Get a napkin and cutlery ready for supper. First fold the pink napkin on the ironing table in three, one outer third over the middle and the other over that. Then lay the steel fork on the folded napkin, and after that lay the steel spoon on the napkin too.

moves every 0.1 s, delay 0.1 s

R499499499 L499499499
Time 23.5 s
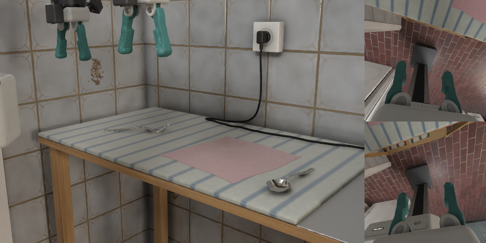C514 R482517407500600500574500433072e433425360 L441523461500600500574500433072e382429429

R499501499 L499501499
R499506499e500507500 L499506499e500507500
R499513500e500515500 L499514500e500515500
R499520500e500522500 L499521500e500522500
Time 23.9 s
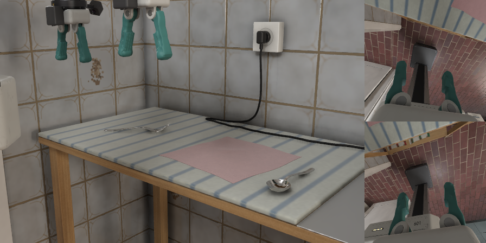C514 R482519407500600500574500433072e433426360 L441525461500600500574500433072e383430429

R499525500e501523501 L499525500e501523501
R499527499e501523502 L499526499e501523501
R499526499e501523501 L498525499e501523501
R499522499e500522500 L499522499e500522500
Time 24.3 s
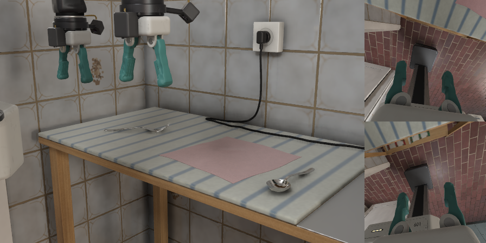C514 R482529407500600500574500433072e433435361 L441535461500600500574500433072e383439429

R498521499e500522500 L499522499e500522500
R499520499e500522500 L499521499e500522500
R499521500e500522500 L499521500e500522500
R499521500e500522500 L499521500e500522500
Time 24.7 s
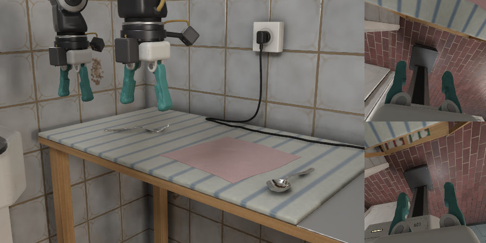C514 R482538407500600500574500433072e433444361 L440545461500600500574500433072e383448429

R499521499e500522500 L499521499e500522500
R499521499e500522500 L499521499e500522499
R499520499e500522499 L499520499e499522499
R499518500e499522498 L499517500e498521499
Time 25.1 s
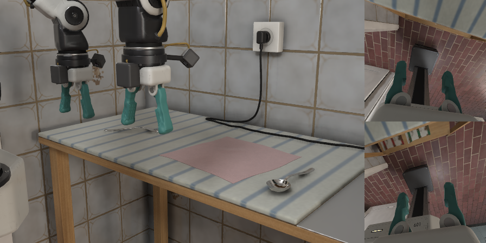C514 R482547407500600500574500433072e433453361 L441554461500600500574500433072e383457429

R499513500e497520497 L499512500e497519498
L499506500e498511499
hold
R499500499
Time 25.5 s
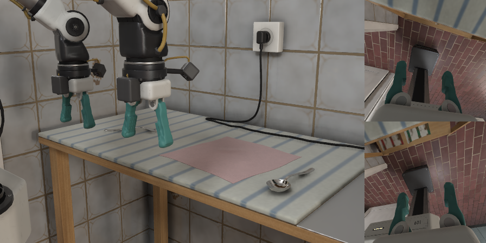C514 R482551407500600500574500433072e433461360 L440558461500600500574500433072e382464428

R499501499
hold
hold
R505502511501501499500 L493498510501503499500
R511506524502502498500 L487496522501506499500
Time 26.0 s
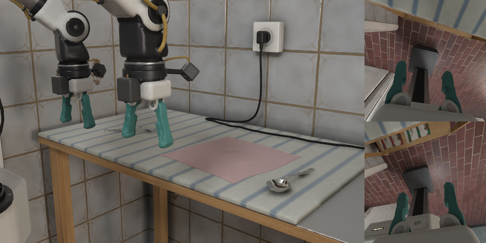C514 R482552407500600500574500433072e433460360 L440558461500600500574500433072e382464429

R517510535502502497500 L481495533501508498500
R519511541503503497500 L478495538501509498500
R522512545504504496500 L476495542502511498500
R523512546504504496500 L475494544502511498500
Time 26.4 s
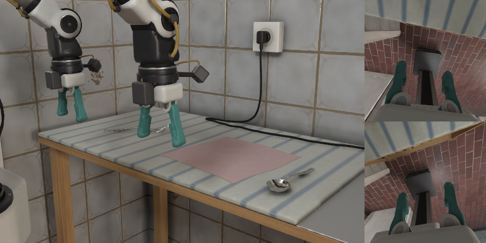C514 R488555420503600502572499431072e440462370 L434556473502600501566499425072e380464430

R524513547504503495500 L474493544502511498500
R524513548505503495500 L474494544502511498500
R523512548505504495500 L475494543502511498500
R523512547505504496500 L476494542502511498500
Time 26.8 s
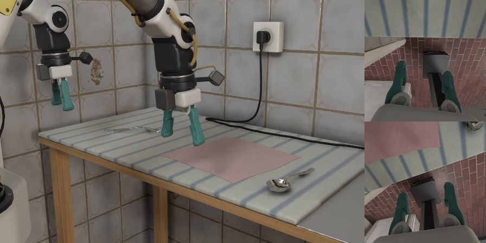C514 R498561439508599506568499427072e449469384 L424554491506600502554499416072e378464435

R524513547504503496500 L478495536502510499500
R525513548504503496500 L482495531502508499500
R524514548505504495500 L486496524502506499500
R523516545505504495500 L490497517501504499500
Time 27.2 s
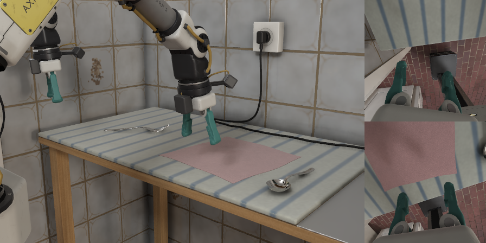C514 R508566458513599510565499424072e457481397 L415552506508600503541499409072e378466441

R521518541505503495500 L494498509
R519518536504503496500 L497499502501501500500
R516517529504503497500 L499499499
R512514522503502497500
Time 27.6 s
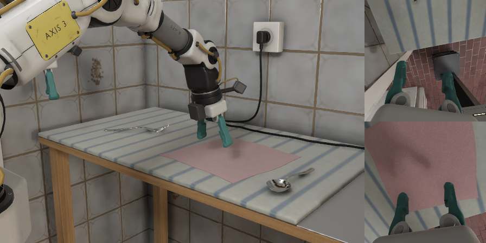C514 R516573476519597514561499421072e462497408 L413552511509599504538500407072e378467444

R507509512
hold
R500499500
hold
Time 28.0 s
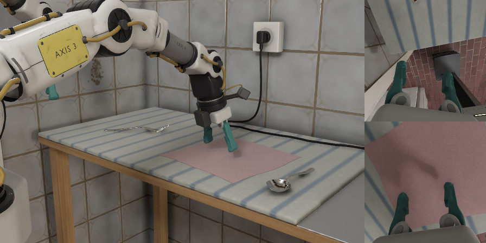C514 R520577482522596515559500420072e464506412 L413552511509599504537500407072e378467443

L500499499
hold
hold
R499499497 L500498498
hold
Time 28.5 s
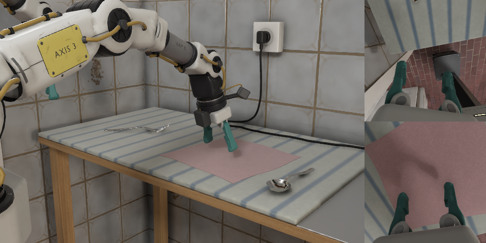C514 R520577482522596516559500420072e464506412 L413552511509599504537500407072e378467444

hold
hold
hold
R500501498
R500503498
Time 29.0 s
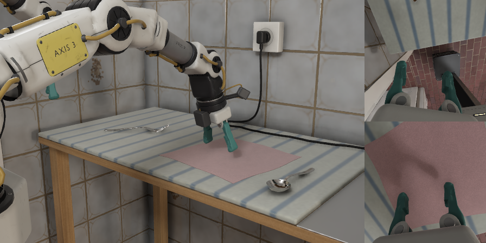C514 R520577481522596516559500420072e464506411 L413552511509599504537500407072e378467443

R500505497501501500500
R500505497
R500505497500501500500
R499505498
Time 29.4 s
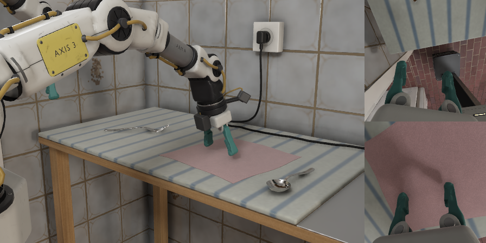C514 R520579481522596516559500419072e464506411 L413552511509599504537500407072e378467443

R499505499
R499506499
R500505499
R500505498
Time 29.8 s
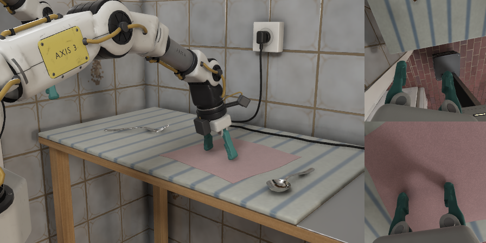C514 R520582481522596516558500419072e464507412 L413552511509599504537500407072e378467443

R500505498
R499499499
hold
R500499499
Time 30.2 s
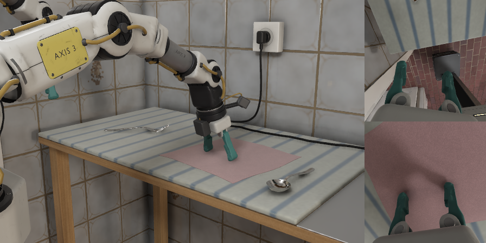C514 R520582481522596516558500419072e464508412 L413552511509599504537500407072e378467443

hold
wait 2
R500500499
hold
hold
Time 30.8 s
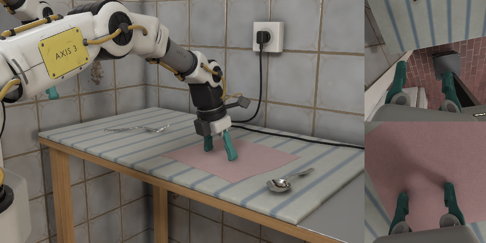C514 R520582481522596516558500419072e464507412 L413552511509599504537500407072e378467443

R496500497500496500500
R491500494501491500500
R487500492501487501500
R486500491500485501500
R485500491500483500500
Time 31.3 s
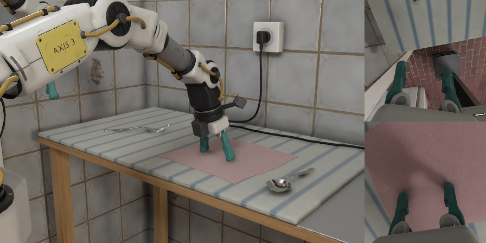C514 R517582479520596519567500425072e464503410 L413552511509599504537500407072e378467443

R484500491500483500500
R483500491500483501500
R484500491500483501500
R484500491500483501500
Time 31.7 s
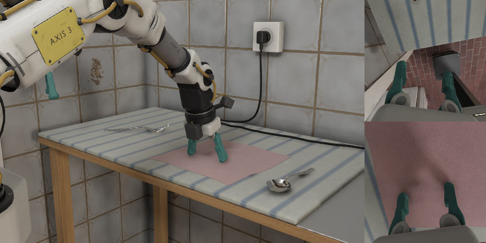C514 R511582476516596523582500443072e464496406 L413552511509599504537500407072e378467443

R485500491500484500500
R487500492500486501500
R490500493500489501500
R494500496500493501500
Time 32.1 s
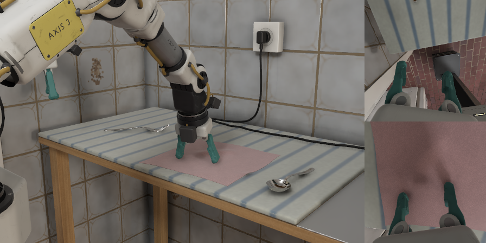C514 R505582473510596526593500463072e464491402 L413552511509599504537500407072e378467443

hold
R499500499
hold
hold
R500501499500501500500
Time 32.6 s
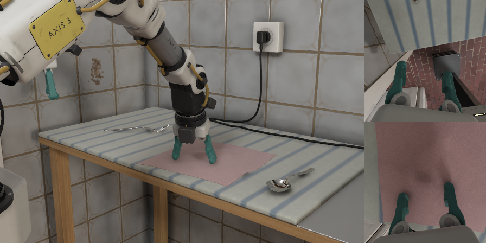C514 R504582472508596526595500469072e465490401 L413552511509599504537500407072e378467443

R500502499500500499500
R499501498500497499500
R498502497500493500500
R498502496500490500500
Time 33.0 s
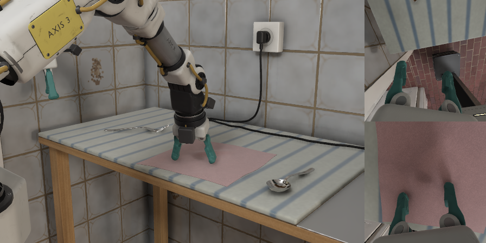C514 R503582472508596526596499472072e465490401 L413552511509599504537500407072e378467443

R498502495500487500500
R498502495499486500500
R498502495499486500500
R498502496500488499500
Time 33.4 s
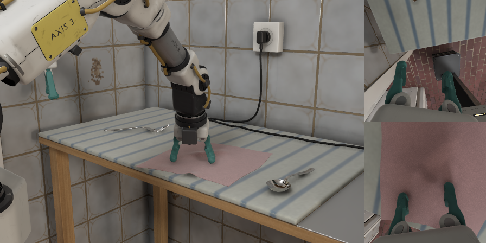C514 R502582470503596527599500489072e468490399 L413552511509599504537500407072e378467443

R499501496500491499500
R500502497500494500500
hold
hold
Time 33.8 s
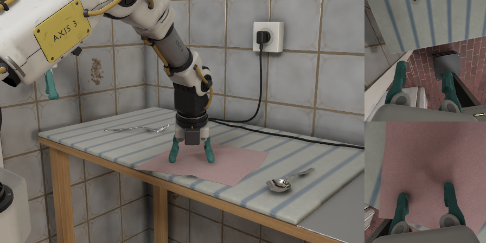C514 R502582470500596528600500500072e469490397 L413552511509599504537500407072e378467443

R500501499
hold
R500502499
hold
R500502499500499500500
R500502499500496500500
R500503499500493500500
R500503499500491500500
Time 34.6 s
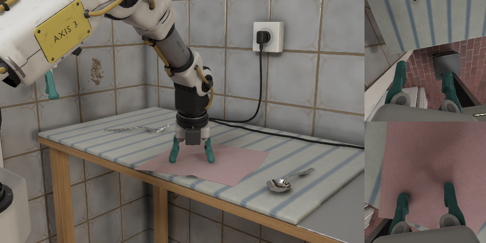C514 R502582470499596528600500503072e470491397 L413551511509599504537500407072e378467443

R500503499499491500500
R500503500499491500500
R500502500500493500500
R500502499500494500500
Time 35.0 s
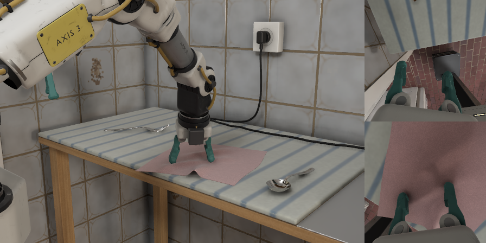C514 R502582470496596527599500515072e472492396 L413551511509599504537500407072e378467443

hold
R500503499500498500500
hold
hold
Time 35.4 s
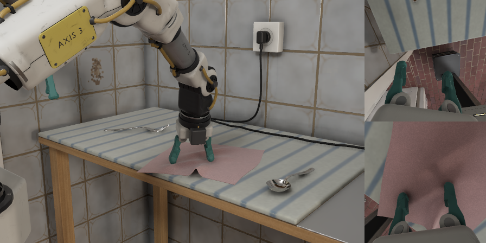C514 R502582470495596527598500521072e472493396 L413551511509599504537500407072e378467443

hold
R498502500
R495502501
R492502502
R491502503
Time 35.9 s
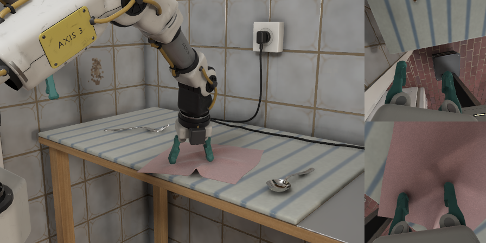C514 R501582470494596527598500521072e472493396 L413552511509599504537500407072e378467443

R491502503
R492502502
R494502501
hold
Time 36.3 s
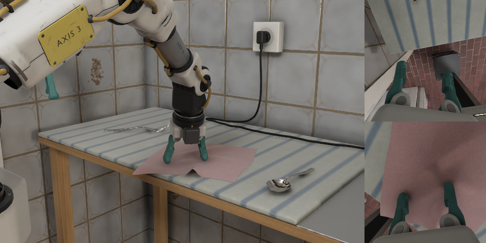C514 R498582471494596527598500521072e471492397 L413551511509599504537500407072e378467443

R499502500
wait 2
R499502501500503500500
R499502502500506500500
R499502503500508500500
